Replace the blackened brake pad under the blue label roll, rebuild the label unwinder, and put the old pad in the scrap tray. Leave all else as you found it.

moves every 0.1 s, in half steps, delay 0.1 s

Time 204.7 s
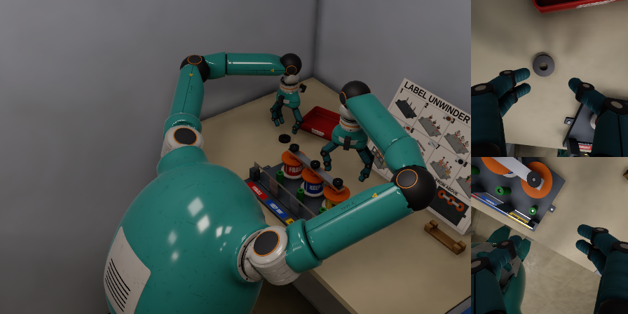C538 R561754555500600500594500465075t500453645i512545647m488545647e581706483 L533795666500600500571500429052t500535645i512466646m488466646e459735656

hold
L502500499
hold
hold
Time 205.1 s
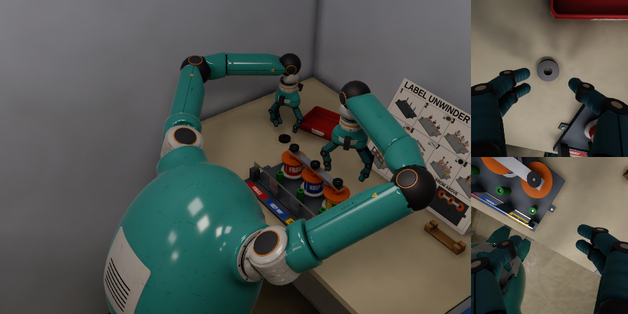C538 R561754555500600500594500465075t500453645i512545647m488545647e581706483 L533796667500600499577500436052t500535645i512466646m488466646e459735656

L500500500
L500510500
L498530499
L497544497
L497544497502500499500
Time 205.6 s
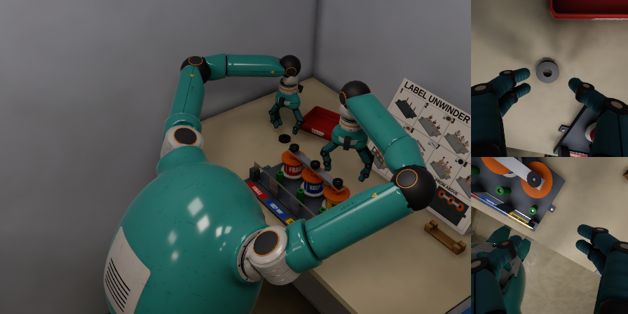C538 R561754555500600500594500465075t500453645i512545647m488545647e581706483 L533798667500600499577500436052t500535645i512466646m488466646e459736656

L498534499
L498528499500500500500
L500520500t500492500i500508500m500508500
Lt500488500i500512500m500511500
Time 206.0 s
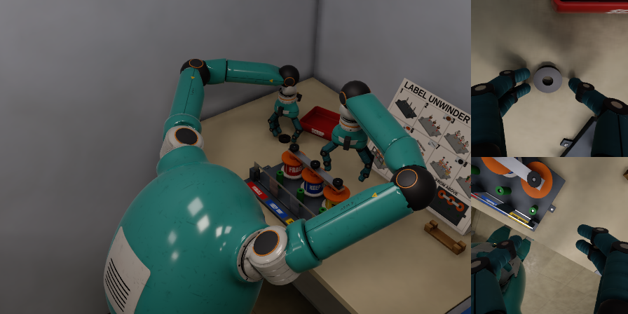C538 R561754555500600500594500465075t500453645i512545647m488545647e581706483 L532806667500600500577500436052t500535645i512466646m488466646e459739656

Lt500492500i500507500m500507500
Lt500495499
Lt500492498i500505499m500505499
Lt500489497i500507498m500507498
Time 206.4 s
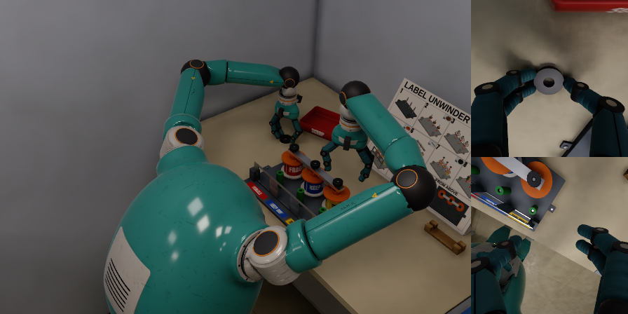C538 R561754555500600500594500465075t500453645i512545647m488545647e581706483 L533807667501600500577499436036t500527645i512474646m488474646e459739656

L498504501i500507498m500507498
Lt500490497i500508498m500508498
hold
L498496501
L498482501
L507462504
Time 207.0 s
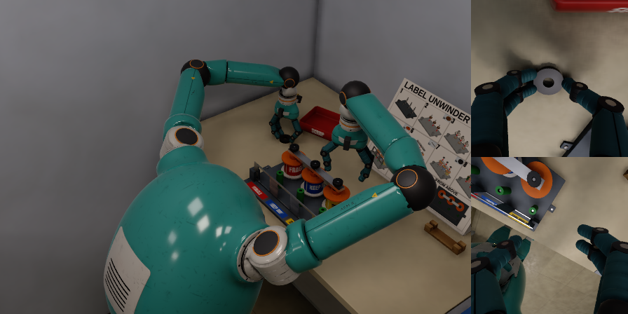C538 R561754555500600500594501465075t500453645i512545647m488545647e581706483 L532807667500600500577500436033t500525645i512475646m488475646e459739656

L519448505
L539446511503500497500
L557454518510500488500
L571468522513500483500
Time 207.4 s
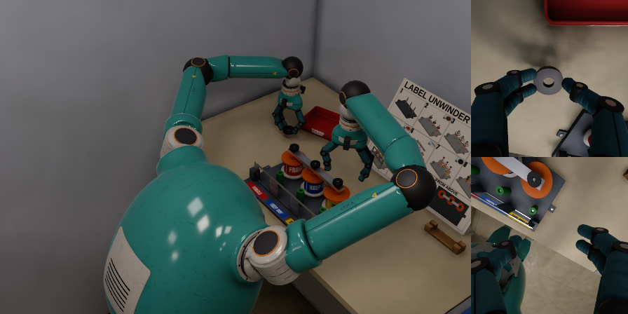C538 R561754555500600500594500465075t500453645i512545647m488545647e581706483 L536797668501600501577499436033t500525645i512475646m488475646e462737656

L582480525516500480500e539498492
L588490526517500478500e548498490
L586498526514500479500
L575500523513500483500
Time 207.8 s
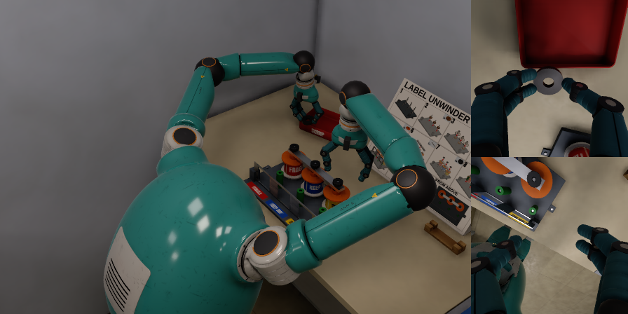C538 R561754555500600500594500465075t500453645i512545647m488545647e581706483 L554792674515598511576495436033t500525645i512475646m488475646e472737654

L555502517510500488500
L534500512507500491500
L513500504
hold
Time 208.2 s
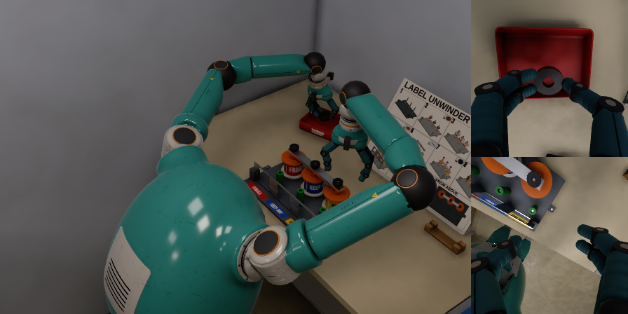C538 R561754555500600500594500465075t500453645i512545647m488545647e581706483 L566792678524595518576493435033t500525645i512475646m488475646e479738652

L500500500
hold
L501512504501498498500
L502534509499496498500
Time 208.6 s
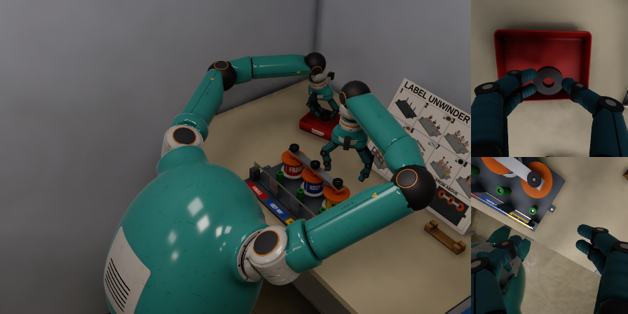C538 R561754555500600500594500465075t500453645i512545647m488545647e581706483 L567792678525595518576492436033t500525645i512475646m488475646e479739652

L501548511496492499500
L503546511497492497500
L502538509499494498500
L501530504
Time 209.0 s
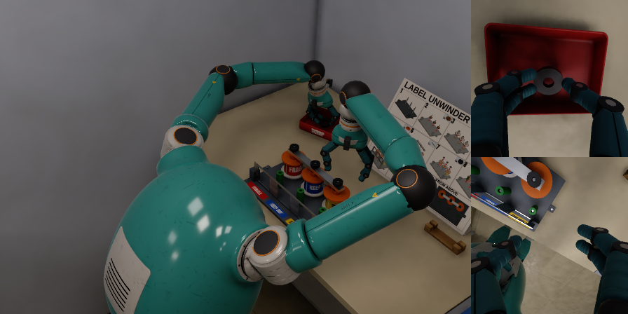C538 R561754555500600500594500465075t500453645i512545647m488545647e581706483 L567802680526595518579490440033t500525645i512475646m488475646e480743652

L500520500t500495499i500504499m500504499
Lt500501500i500501500m500501500
Lt500501500i500498500m500498500
Lt500502500i500497500m500497500
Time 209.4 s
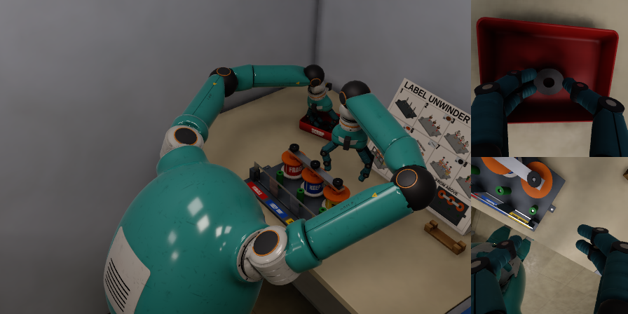C538 R561754555500600500594500465075t500453645i512545647m488545647e581705483 L567805681526595518579490440035t500527645i512475646m488475646e480744652

Lt500503500i500496500m500495500
L500502500t500506500i500494500m500493501
Lm500491501
Lm500491501
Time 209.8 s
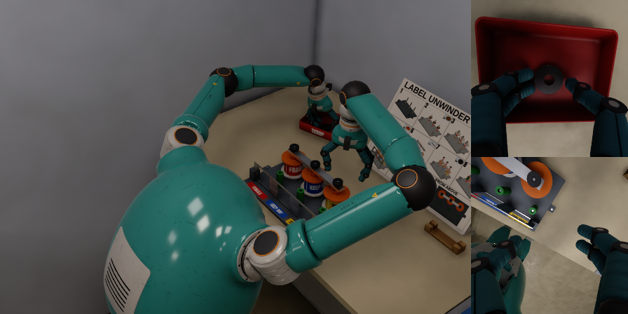C538 R561754555500600500594500465075t500453645i512545647m488545647e581706483 L568805680526595518579490440043t500531645i512470646m488472645e480744652

Lm500491501
L499492502m500491502
L499472502
L499448502m500498501
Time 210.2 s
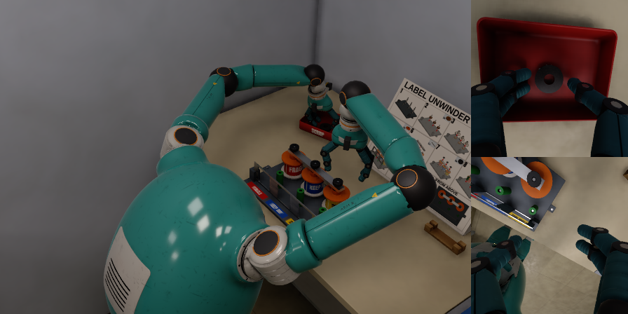C538 R561754555500600500594501465075t500453645i512545647m488545647e581706483 L567804681525595518579490440051t500534645i512468646m488464647e480744652

L499432498m500503500
L490422491499500502500m500505499
L477412485
L465410476495500509500t500510501i500490501m500493500
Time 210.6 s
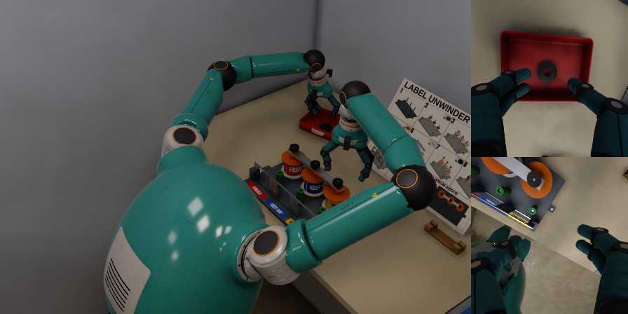C538 R561754555500600500594501465075t500453645i512545647m488545647e581706483 L566788679525595518579490440050t500534645i512468646m488465647e479739652

L455416469486500521500t500513500i500487500m500489500
L450426463480500526500t500511500
L445434458480500528500i500494500m500494500
L449446461483500524500
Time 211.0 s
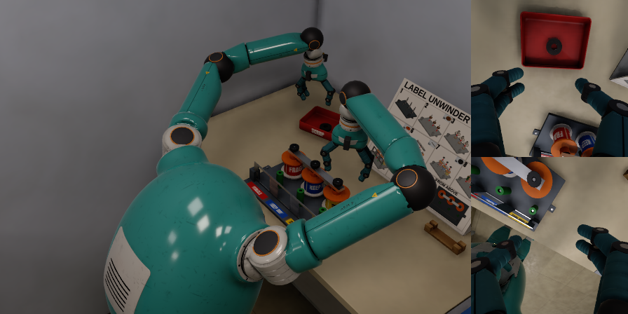C538 R561754555500600500594501465075t500453645i512545647m488545647e581706483 L555771672512599508580495441072t500545645i512456646m488456647e478730651

L459460470489502518500
L474476482493502511500
hold
L499500498
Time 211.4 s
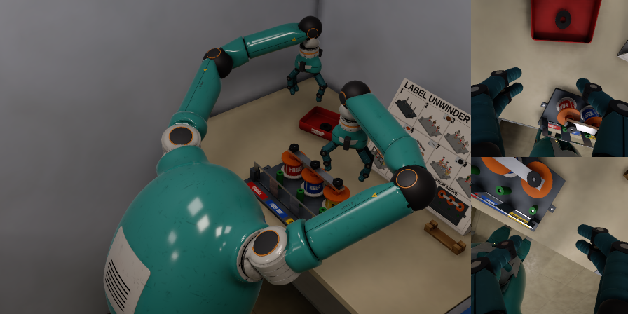C538 R561754555500600500594500465075t500453645i512545647m488545647e581706483 L547763666501600500580499440074t500546645i512455647m488455647e477726650

L500502500499500502500
hold
L500500500
hold
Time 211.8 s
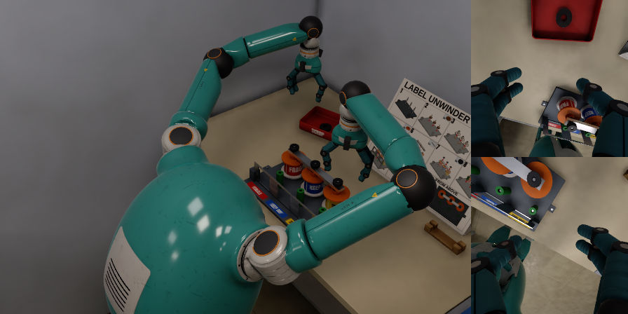C538 R561754555500600500594500465075t500453645i512545647m488545647e581706483 L547764666500600500580500440074t500546645i512455647m488455647e477726650

hold
hold
hold
hold
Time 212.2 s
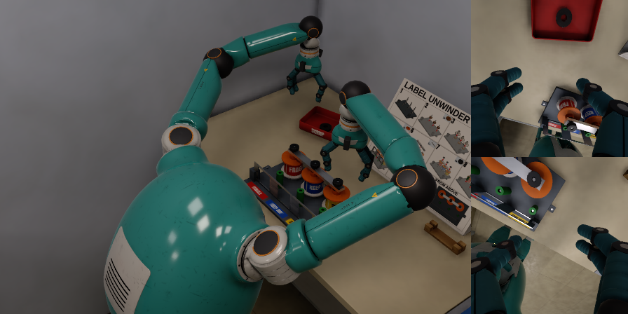C538 R561754555500600500594500465075t500453645i512545647m488545647e581706483 L547763666500600500580500440074t500546645i512455647m488455647e477726650

hold
hold
hold
hold
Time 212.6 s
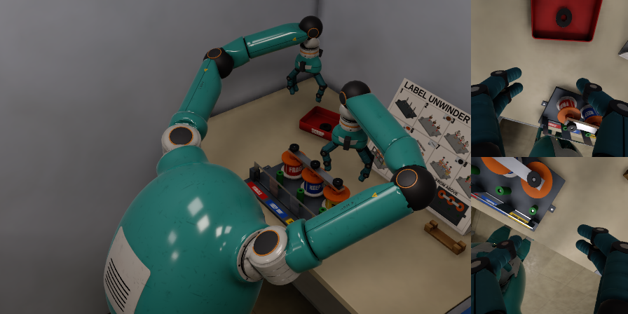C538 R561754555500600500594500465075t500453645i512545647m488545647e581706483 L547763666501600500580500440074t500546645i512455647m488455647e477726650

done
